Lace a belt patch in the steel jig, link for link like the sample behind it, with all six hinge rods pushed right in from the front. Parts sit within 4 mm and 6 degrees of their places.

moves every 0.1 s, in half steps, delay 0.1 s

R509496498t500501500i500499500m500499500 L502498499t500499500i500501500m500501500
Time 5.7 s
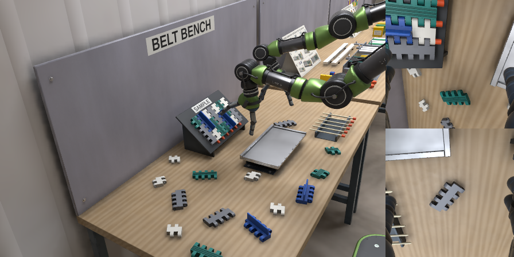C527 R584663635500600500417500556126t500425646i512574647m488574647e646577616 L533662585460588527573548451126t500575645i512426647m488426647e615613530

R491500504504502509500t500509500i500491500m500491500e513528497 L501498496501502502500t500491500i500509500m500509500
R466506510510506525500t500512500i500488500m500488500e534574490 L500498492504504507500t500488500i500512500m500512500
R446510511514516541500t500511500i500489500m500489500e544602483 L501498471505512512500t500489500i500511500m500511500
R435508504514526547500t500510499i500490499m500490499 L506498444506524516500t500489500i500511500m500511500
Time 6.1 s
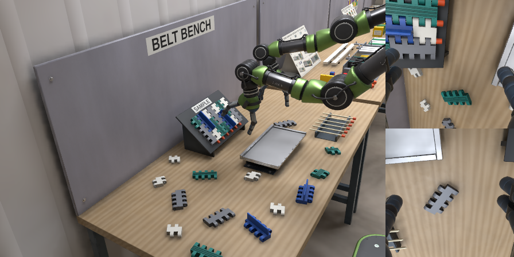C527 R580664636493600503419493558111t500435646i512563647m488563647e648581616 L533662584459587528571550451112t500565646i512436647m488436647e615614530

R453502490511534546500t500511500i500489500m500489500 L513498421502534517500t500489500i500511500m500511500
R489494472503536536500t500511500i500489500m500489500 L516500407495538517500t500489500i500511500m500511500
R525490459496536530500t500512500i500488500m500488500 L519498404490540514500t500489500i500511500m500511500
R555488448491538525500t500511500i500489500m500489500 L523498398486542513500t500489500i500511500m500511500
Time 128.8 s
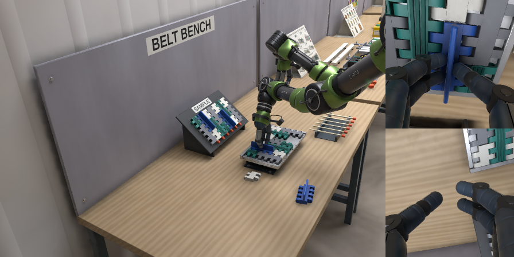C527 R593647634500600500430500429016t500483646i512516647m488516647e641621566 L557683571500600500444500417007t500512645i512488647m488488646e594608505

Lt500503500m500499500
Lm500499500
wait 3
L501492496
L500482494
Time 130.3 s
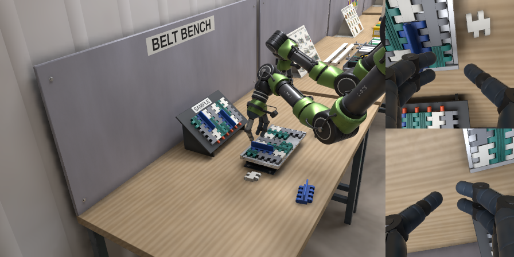C527 R593647634500600500430500429016t500483646i512516647m488516647e640621566 L547662553497600505425502434039t500529646i512473647m488473647e596623487

L426450357489536495500
L428472357491536496500
L427488359494538498500
L429494361498540501500
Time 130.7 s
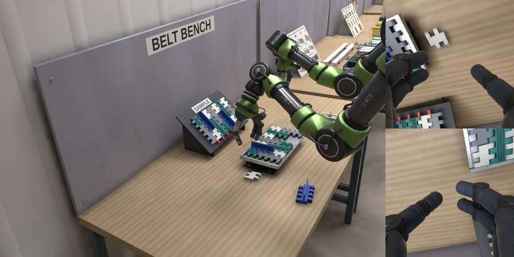C527 R593647634500600500430500429016t500483646i512516647m488516647e640621566 L535655531501600501413501451050t500534646i512467647m488467647e595629474

L434496373499538502500
L444498390499534502500
L459500421499524502500
L476500450498516501500
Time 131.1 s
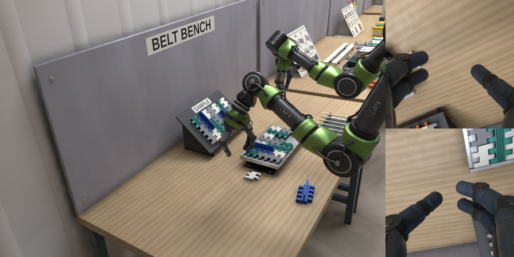C527 R593647634500600500430500429016t500483646i512516647m488516647e640621566 L524654511501600500405501470050t500534646i512467647m488467647e596634461

L488498474
L497498489
hold
hold
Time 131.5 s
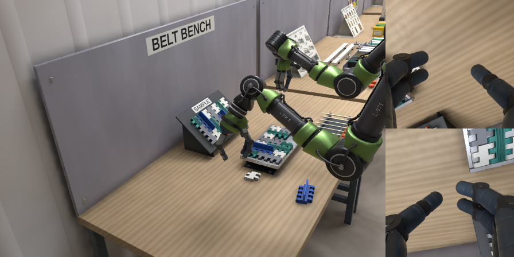C527 R593647634500600500430500429016t500483646i512516647m488516647e640621566 L522654507500600500403500474050t500534646i512467647m488467647e597634458

hold
hold
L502500499
L502500501
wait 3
R498498491500496500500 L500498494
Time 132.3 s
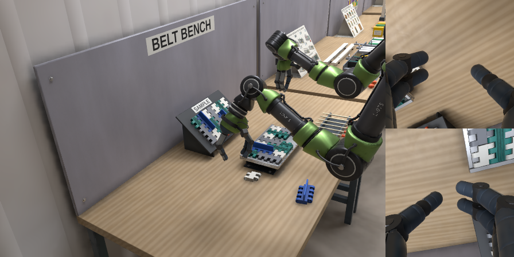C527 R593647634500600500430500429016t500483646i512516647m488516647e640621566 L522654507500600499403500474050t500534646i512467647m488467647e597634458

R491498479500490500500 L496498484502496501500
R475498452499474502500 L483498462502490501500
R460498423500458500500 L469500436502482501500
R444498392500442500500 L453500409500476500500
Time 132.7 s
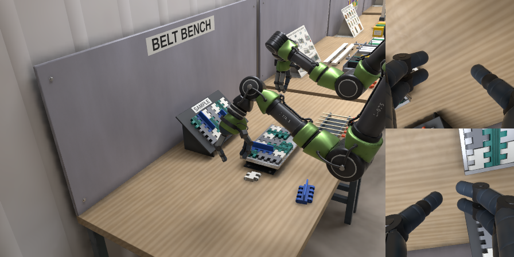C527 R591647630500600500436500423016t500483646i512516647m488516647e641622564 L520654504500600500404500471050t500534646i512467647m488467647e597635457

R431498370502430501500 L444500390500470500500
R425498358500422500500 L444498390500470500500
R423500354500420500500 L451498402500474500500
R423506354499420502500 L467498429500480500500
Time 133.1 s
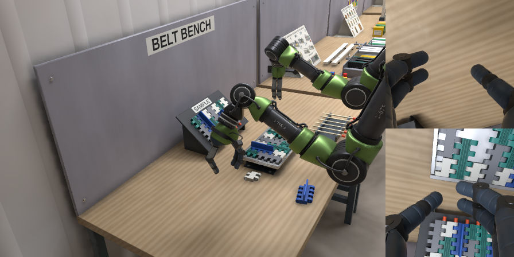C527 R580647609500600501470501405016t500483646i512516647m488516647e642627554 L512654487500600501410501457050t500534646i512467647m488467647e595635454

R422516356499420502500 L481498456
R424540356498418501500 L491498479499494502500
R424564356498418499500
R422586356498418499500
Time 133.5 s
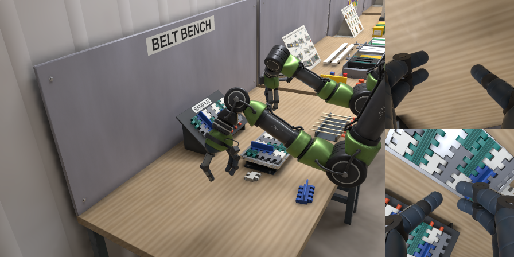C527 R567650586500600501515501401016t500483646i512516647m488516647e643630543 L508654480500600501413501451050t500534646i512467647m488467647e593634452

R423598354499420502500
R423602354499420502500
R424604356498420501500
R427604361498422501500
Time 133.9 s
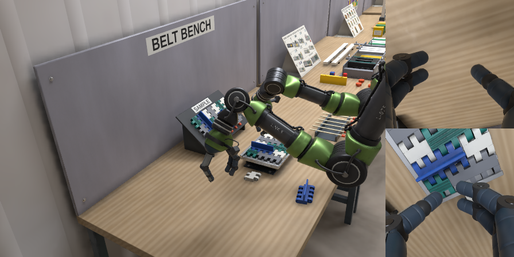C527 R554666562501600501557500418016t500483646i512516647m488516647e646632536 L508654480500600501413500450050t500534646i512467647m488467647e593634452

R432604373498428501500
R447600401497444503500
R464594431497462503500
R481572462499478504500
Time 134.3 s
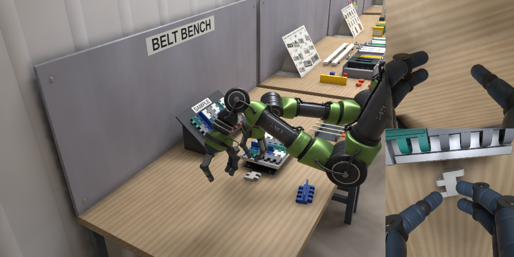C527 R543682543501600500584499445016t500483646i512516647m488516647e644631531 L508654480500600501413500451050t500534646i512467647m488467647e593634452

R492550483
hold
hold
hold
